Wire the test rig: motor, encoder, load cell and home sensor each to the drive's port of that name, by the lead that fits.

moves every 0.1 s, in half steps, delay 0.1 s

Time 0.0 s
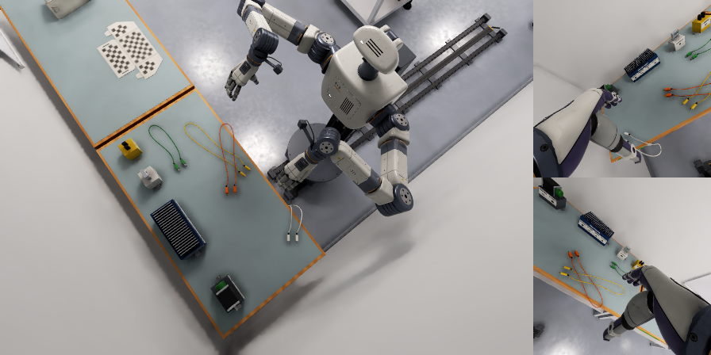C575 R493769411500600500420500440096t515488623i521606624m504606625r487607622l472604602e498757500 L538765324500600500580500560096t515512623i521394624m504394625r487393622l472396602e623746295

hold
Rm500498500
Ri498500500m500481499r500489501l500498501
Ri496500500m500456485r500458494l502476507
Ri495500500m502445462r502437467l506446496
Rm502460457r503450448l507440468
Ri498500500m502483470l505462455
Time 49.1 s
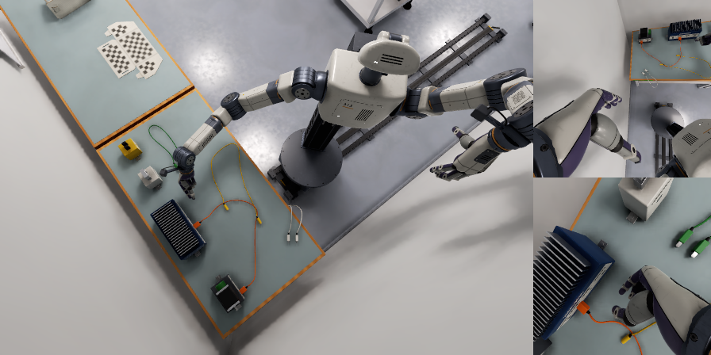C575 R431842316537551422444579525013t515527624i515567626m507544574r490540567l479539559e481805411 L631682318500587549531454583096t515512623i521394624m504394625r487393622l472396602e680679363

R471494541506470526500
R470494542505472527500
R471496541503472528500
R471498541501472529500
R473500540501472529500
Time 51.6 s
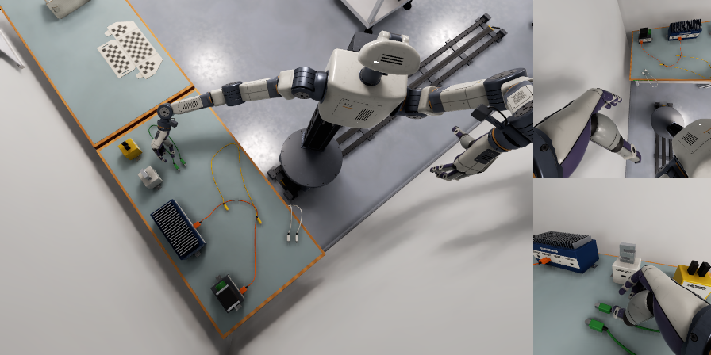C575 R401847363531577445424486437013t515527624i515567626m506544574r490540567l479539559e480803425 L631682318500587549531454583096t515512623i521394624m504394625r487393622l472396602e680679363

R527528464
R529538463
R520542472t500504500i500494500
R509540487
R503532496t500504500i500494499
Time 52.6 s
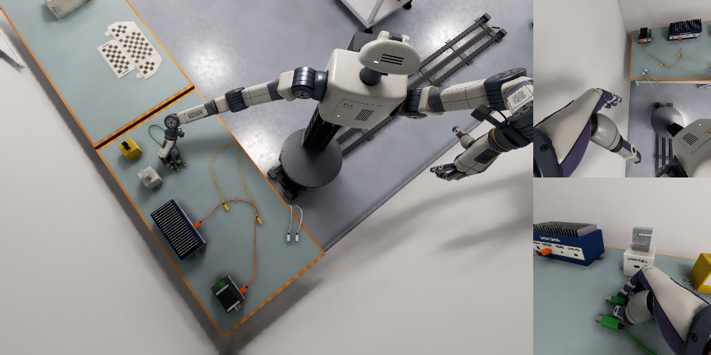C575 R406858355531577444424486437005t516531624i516557626m506544574r490540567l479539559e484809421 L631682318500587549531454583096t515512623i521394624m504394625r487393622l472396602e680679363

R501486502t500513496i502489495m500500497r500500497l500500497
R500466500t500512497i501490496m500500497r500500497
R500454500t500506499i500495499m500500497r500500497l501500497
R500464500t501505499i500496499m500500497r500500497
R501486502499500498500m500500497r500500497l500501498
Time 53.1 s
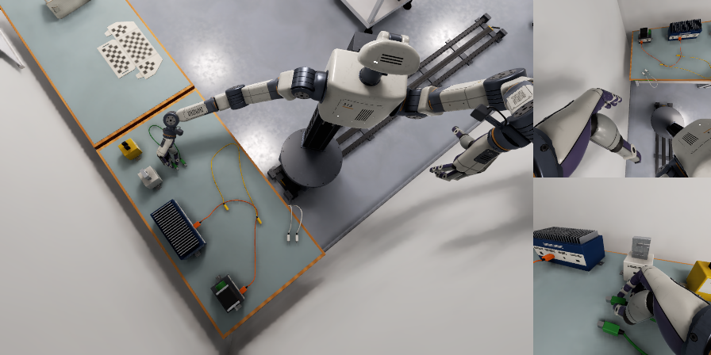C575 R406851355531577445424486437003t515532624i516557625m507544570r490540562l479539556e484808424 L631681318500587549531454583096t515512623i521394624m504394625r487393622l472396602e680679363

R500498500m500500497r500500497l500501498
Rm500500497r500501498
hold
Rm500500498r499501499l500501499
hold
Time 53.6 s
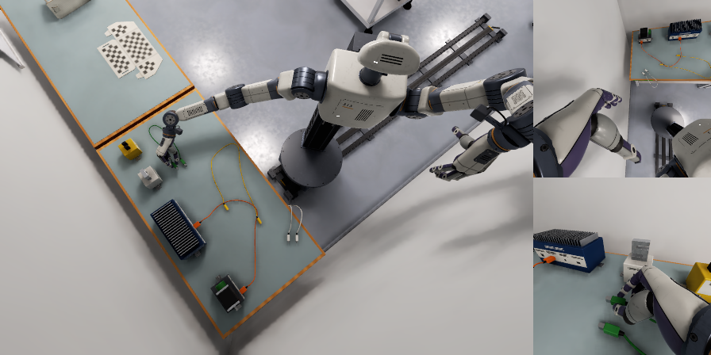C575 R406850355532577444424486437004t516532624i516557625m507544566r491541559l479540553e484808425 L630682318500587549531454583096t515512623i521394624m504394625r487393622l472396602e680679363

R507486496504506496500e503498523
R521464487512516487500e508494552
R531446482515524481500e506484562
R538438478516528478500t501506498i501494498r500501499
R538440477513528478500t501508498i501493497m500501498l500500499
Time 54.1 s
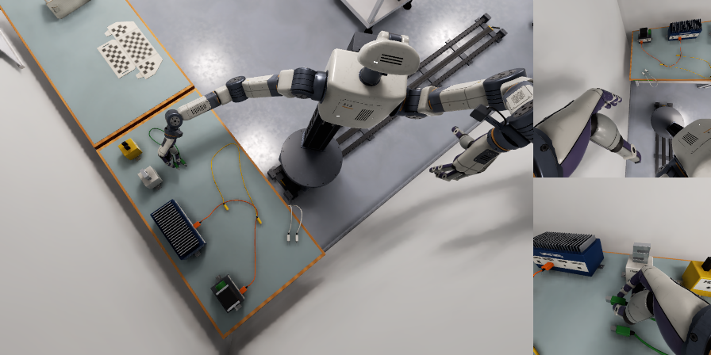C575 R411843353533578447416499446004t516532624i516557625m507544565r490541559l478541553e485807433 L630681318501587549531454583096t515512623i521394624m504394625r487393622l472396602e680679363

R537442475512526476500t502509498i502491497r500501498
R537444475512526474500t502511497i502490497r500501498
R538446472512528474500t502512496i502489496m500500499l500501499
R540452469509528473500i501488495r500501499
R544458462509526473500t502513496i502487495
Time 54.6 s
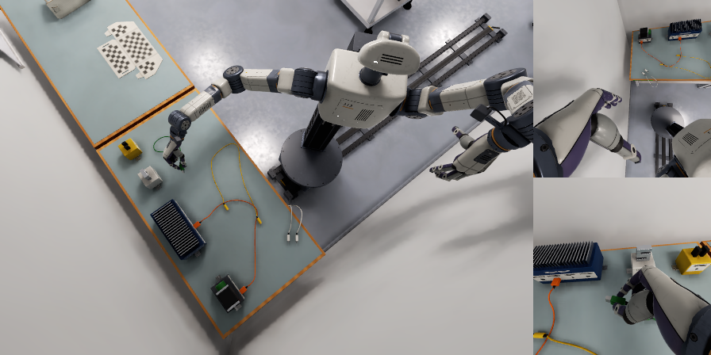C575 R421828346536577447407522470003t516533624i517557625m507545563r490543556l478542551e482798440 L630682318500587549531454583096t515512623i521394624m504394625r487393622l472396602e680679363

R546466457506526472500
R547478452506528472500t501509498i501492498
R546490450504528473500t501508498i500493498e479476477
R546496448504526473500t501505499i500494499
R546502448502526472500i501494498m500500501r500500501l501499501
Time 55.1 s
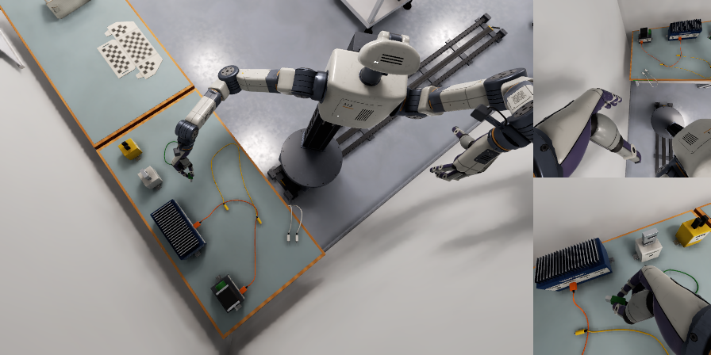C575 R433822334540571442411545494003t516533624i516557626m507545563r490543556l478542551e478793436 L631682318500587549531454583096t515512623i521394624m504394625r487393622l472396602e680679363

R546506448500528473500t501506499i501493498
R543512447499528471500t501506499i501494498m500499502r500499501
R541518448499526471500
R540520446497526472500r500500501
R540522446495528473500t501506498
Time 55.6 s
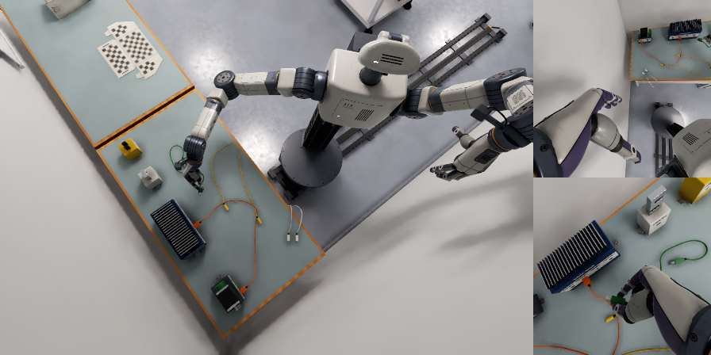C575 R444824320541560432426566514003t516532624i516557626m507544565r490542557l478541552e474790427 L631682318500587549531454583096t515512623i521394624m504394625r487393622l472396602e680679363

R540524446494528474500
R539524449492526475500
R539526449492526475500
R538528447490526476500
R535530444490528476500
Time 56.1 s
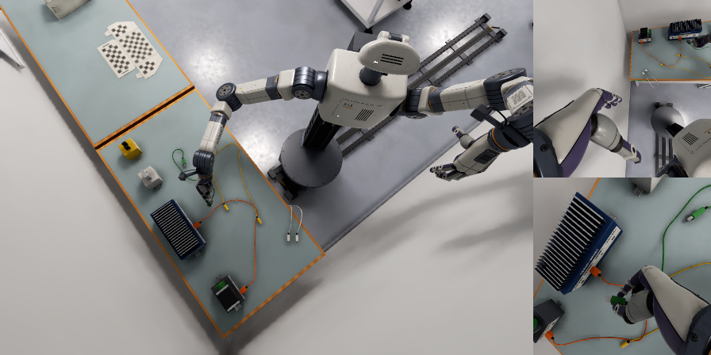C575 R455830305535547419449582525003t516533624i516557626m507544565r490542558l478541552e476797417 L631682318501587549531454583096t515512623i521394624m504394625r487393622l472396602e680679363

R533532445487528475500
R530534444486528476500t499506499i501492498l500500501
R524538445487528478500
R513540446485528479500
R501544448483528479500
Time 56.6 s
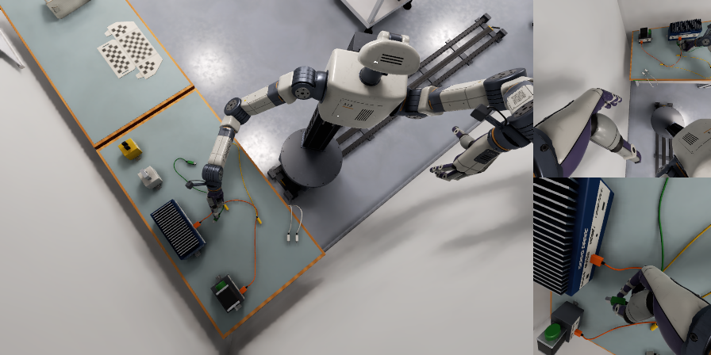C575 R462838290521530407474593525003t515532624i516557626m507544565r490543558l478541553e485810407 L631682318500587549531454583096t515512623i521394624m504394625r487393622l472396602e680679363

R486550455483528479500t501508498i502491497
R474550462484528481500t501510497i502489496m500501499r500500499l500500499
R469546469483526484500t502511497i502488496r500500498
R470538475484522486500t502513496i502487495m500501498
R478528482488516490500t502514496i502486495l500501499
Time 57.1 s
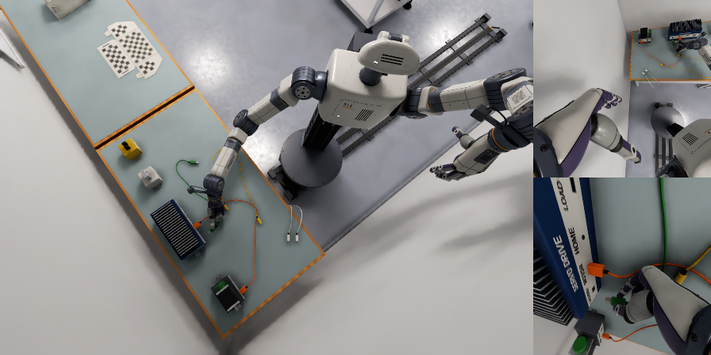C575 R456850279502514401495599513003t515532624i516556626m507545564r490542557l478541552e494818397 L630682318500587549531454583096t515512623i521394624m504394625r487393622l472396602e680679363

Rt502516495i503484494
Rt502513496i502486495
R498500501500502500500t501509498i501491497r499501499
R498500501t501507498i500492497m500500501r499500500
Rm500499501r500500501l501499501
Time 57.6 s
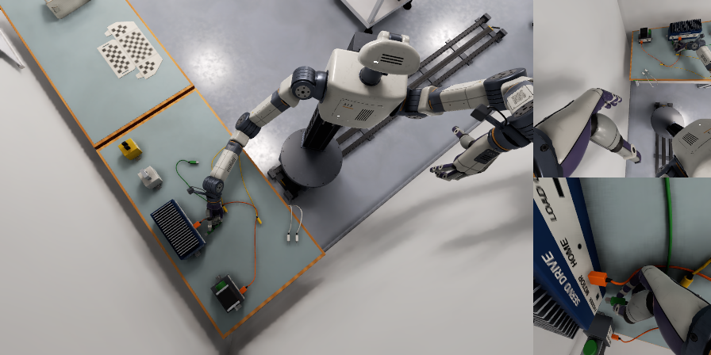C575 R454852278497510401499599510004t514532624i517556626m507545563r490543556l478542551e497820394 L631682318500587549531454583096t515512623i521394624m504394625r487393622l472396602e680679363

R499500498499500498500t501508498m500499502
R490500494503500487500
R481498489504500478500
R479498488503500483500
R486500489
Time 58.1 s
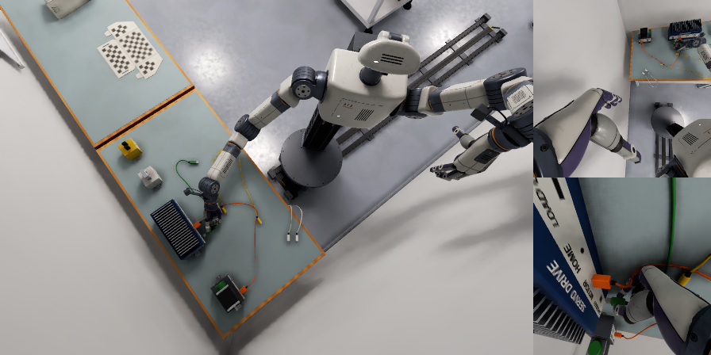C575 R451852276498512401509599512003t514531624i516556626m507544565r490543557l478541552e496818391 L631682318500587549531454583096t515512623i521394624m504394625r487393622l472396602e680679363

R489500492t501510498i501491497
R492498493t502508498i501492498
R493498495
R495498494
R495498494t501509498i501490497
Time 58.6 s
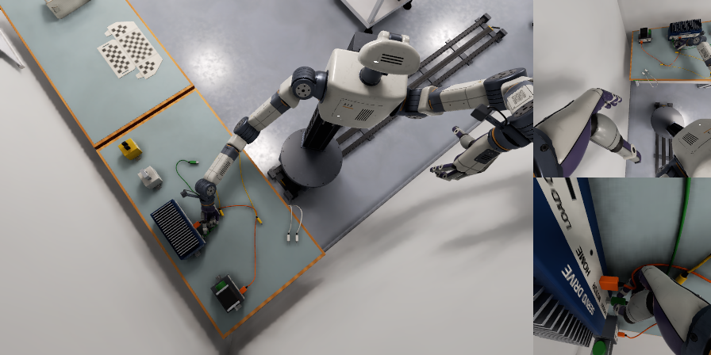C575 R449852275498512401510599512003t514532624i516557626m507544565r490543557l478541552e495816387 L631681318500587549531454583096t515512623i521394624m504394625r487393622l472396602e680679363

Rt502510497i502488496m500500499
Rt502512497i502487495r500500499l500500499
Rt503513497i503485495m500501498l500501499
Rt503514496i503484494
Rt503522492i504477490
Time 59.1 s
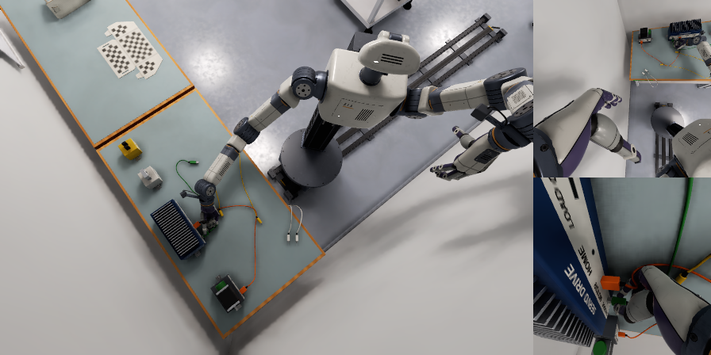C575 R449852274498512401510599512003t514533624i516557626m507545563r490543556l478542551e495815386 L631681318500587549531454583096t515512623i521394624m504394625r487393622l472396602e680679363

Rt504527489i505471486
R496500496t504527489i505470486
R494498496
R493498495t505527489
R492496493
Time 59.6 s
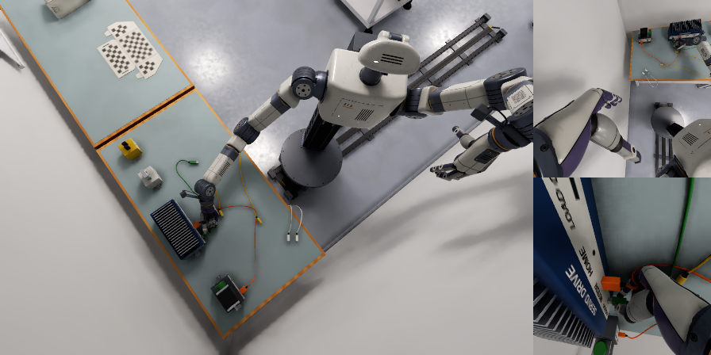C575 R448852274498512401510599512001t512534624i516556626m507545563r490543556l478542551e495815386 L631681318500587549531454583096t515512623i521394624m504394625r487393622l472396602e680679363

R493496490
R490494489
hold
hold
hold
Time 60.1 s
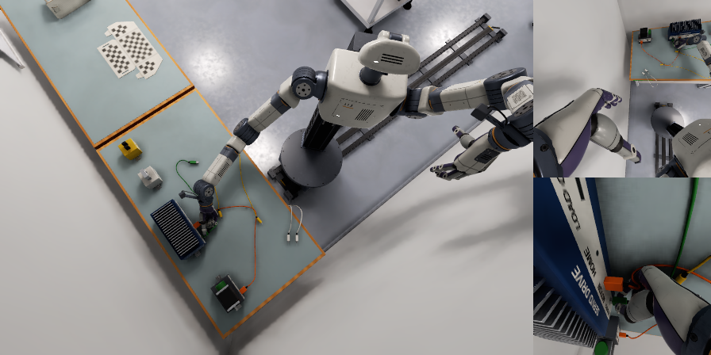C575 R447852274498513401510599512001t512535624i516557627m507545563r490543556l478542551e495814384 L631681318500587548531454583096t515512623i521394624m504394625r487393622l472396602e680679363

hold
R494494492t507532486i507464481
R494492492t507533485i508463480
R492492488
R489492488
R488490486
R487490484
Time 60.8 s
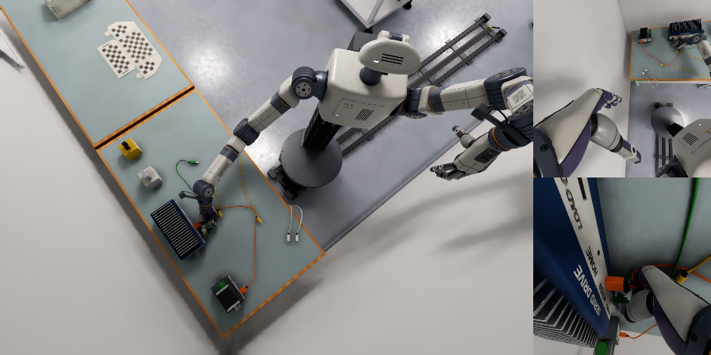C575 R447852274498513401511599513000t511536624i516557627m507545563r490543556l478542551e495814384 L631681319500587548531454583096t515512623i521394624m504394625r487393622l472396602e680679363

R487490484
R487490482
R485490483
R487490482
R487490482
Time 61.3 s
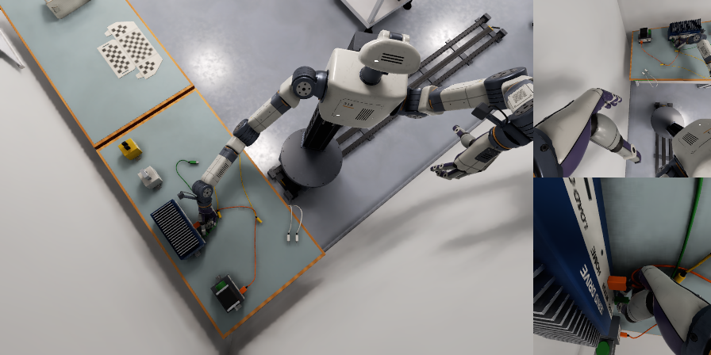C575 R446852273499513401511599513000t509538623i515559627m507545563r490543556l478542551e494813382 L631681319500588548531454583096t515512623i521394624m504394625r487393622l472396602e680679363

hold
hold
R490490485498502501500
R491490487500502500500
R492490484
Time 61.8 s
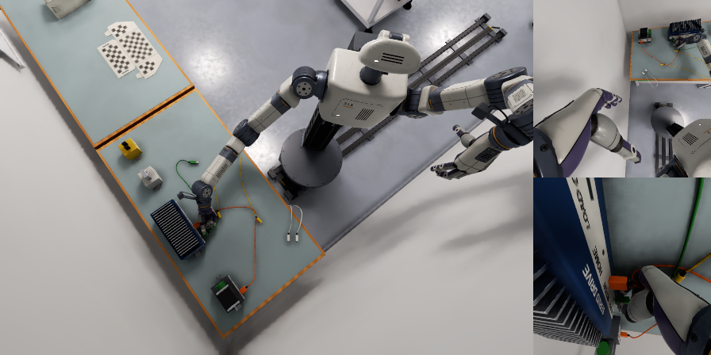C575 R446851273499513401511598513000t508539622i515560627m507545563r490543556l478542551e494813382 L631681319500588548531454583096t515512623i521394624m504394625r487393622l472396602e680679363

R491490482
R487490484
R486490485
R487492482
R487492479
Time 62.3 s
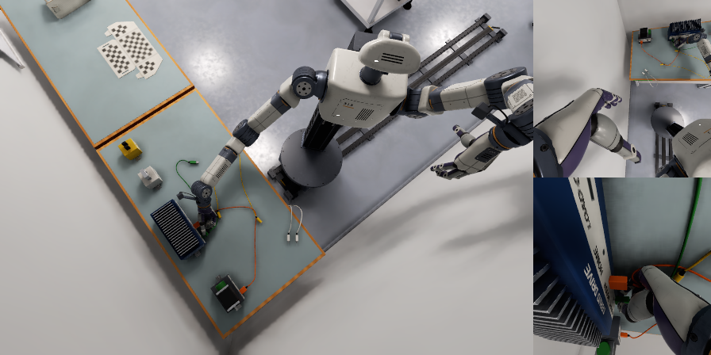C575 R446851273499515401512598514000t508539622i515560627m507545563r490543556l478542551e494812381 L631681319500588548531454583096t515512623i521394624m504394625r487393622l472396602e680679363

R487490482
R486490485
hold
R487492482
hold
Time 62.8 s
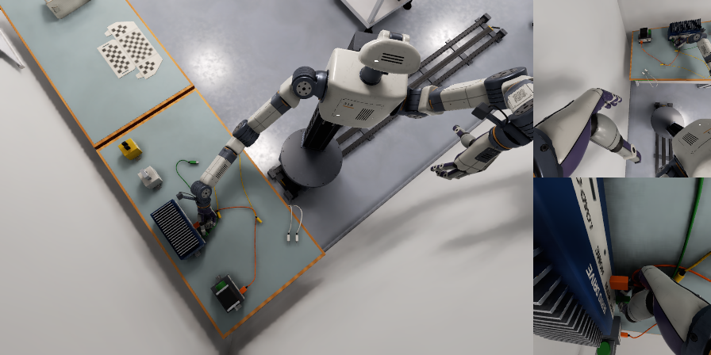C575 R446851273499515401512598514000t507540622i515560627m507545563r490543556l478542551e494812381 L631681319500588548531454583096t515512623i521394624m504394625r487393622l472396602e680679363

hold
hold
hold
R490490485498502501500
R493490486500502500500
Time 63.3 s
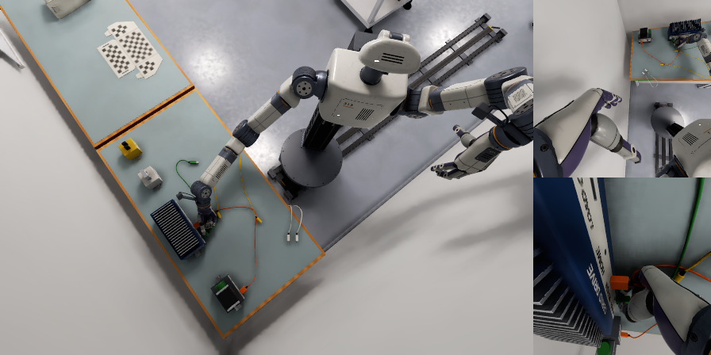C575 R446851273499515401512598514000t507540622i515560627m507545563r490543556l478542551e494812380 L631681319500588548531454583096t515512623i521394624m504394625r487393622l472396602e680679363

R491490482500502500500
R490488480
R487490484
R486492485
R487492482495502503500i508458478
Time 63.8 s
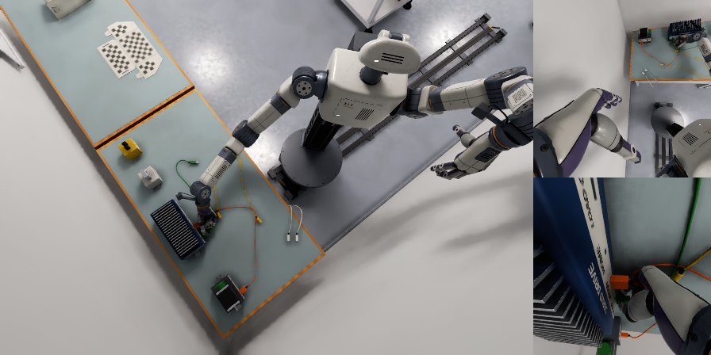C575 R446851273499516401513598516000t507541622i515561627m507545563r490543556l478542551e494811380 L631681319500588548531454583096t515512623i521394624m504394625r487393622l472396602e680679363

R487492479
R488492481496502502500
R485490483
hold
R487490482
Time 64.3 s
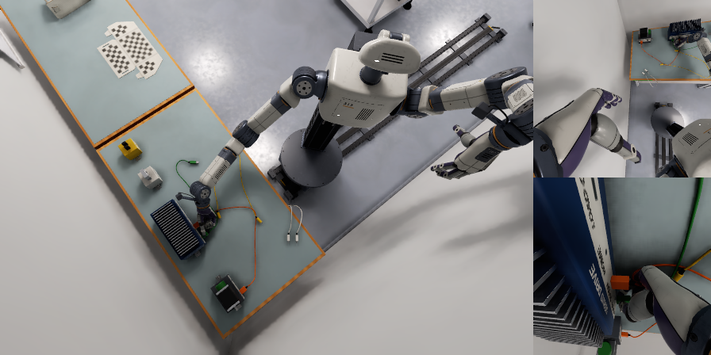C575 R445851272499516401514598515000t506541621i516561628m507545563r490543556l478542551e494811379 L631681319500588548531454583096t515512623i521394624m504394625r487393622l472396602e680679363

hold
hold
R498496492496502504500t511520492i506463484r500501499
R509500500t510515495i505468487e501514529
R514504506495502507500t509513496i504471489
R516504510t508512497i503475491
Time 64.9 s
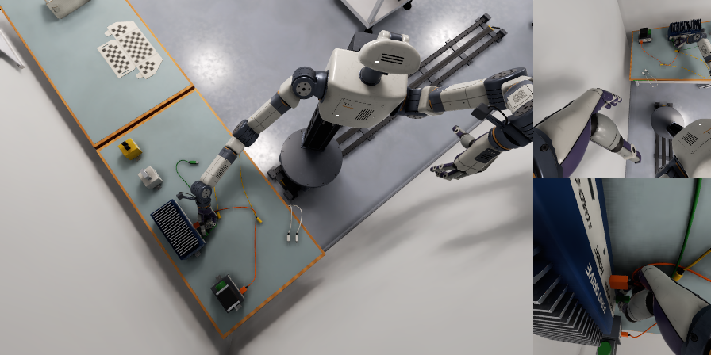C575 R446851273498514401513598514000t508540622i516561628m507545563r490543556l478542551e494812382 L631681318500587549531454583096t515512623i521394624m504394625r487393622l472396602e680679363

R516504510t507512497i502477492
R513502509t505512496i500480493
Rt503513496i500482494
hold
Rt503511497i502487496
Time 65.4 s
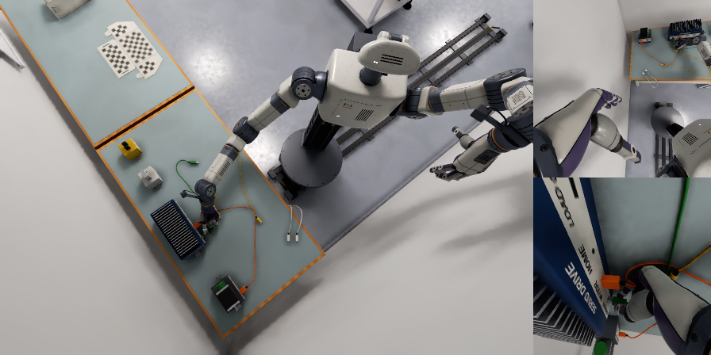C575 R449852274497513401510599512003t512533625i516556627m507545563r490543556l478542551e494815387 L631682318500587549531454583096t515512623i521394624m504394625r487393622l472396602e680679363

Rt503508498i502490497m500499501r500499501l501499501
Rm500499503r500499503l501499502
R501500502t503510498i502489497r500499503
R505498506t503511497i501488496
R513500512
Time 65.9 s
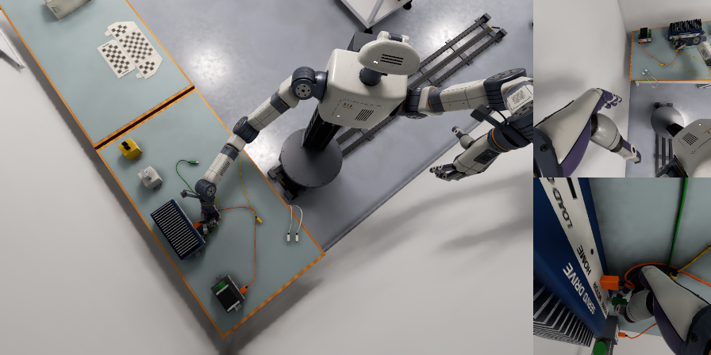C575 R449852275497513401510599512003t513532625i516556627m507544565r490542558l479541553e494815387 L630682318500587549531454583096t515512623i521394624m504394625r487393622l472396602e680679363

R519500515r499500499
R517500512
R510500506
R503500501
hold
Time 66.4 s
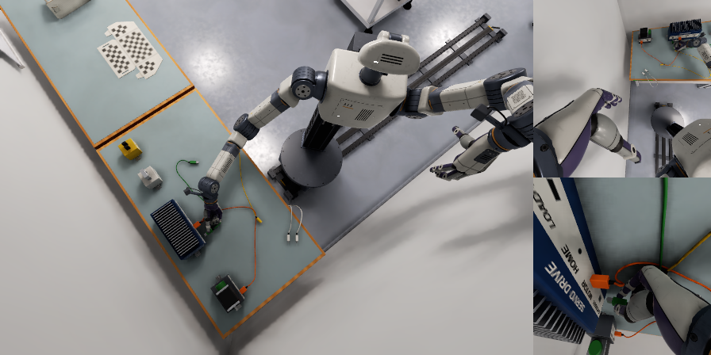C575 R452852277497513401510599512003t512532625i516556627m507544566r490542558l479541553e495817391 L631681318500587549531454583096t515512623i521394624m504394625r487393622l472396602e680679363

hold
hold
hold
hold
hold
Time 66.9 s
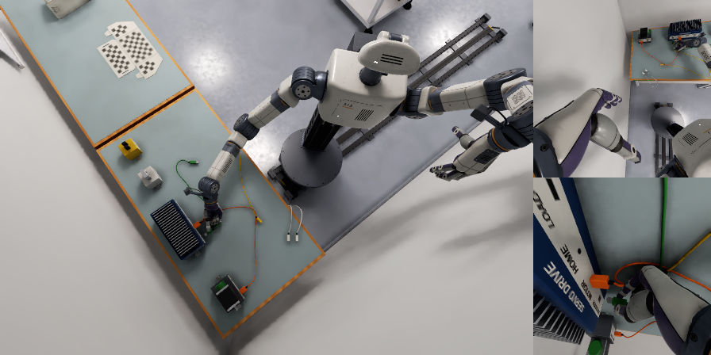C575 R452852277497513401510599512003t512532625i516556627m507544566r490542558l479541553e495817391 L631682318500587549531454583096t515512623i521394624m504394625r487393622l472396602e680679363

R513472500
R526444498
R536438495
R538452495
R525474496
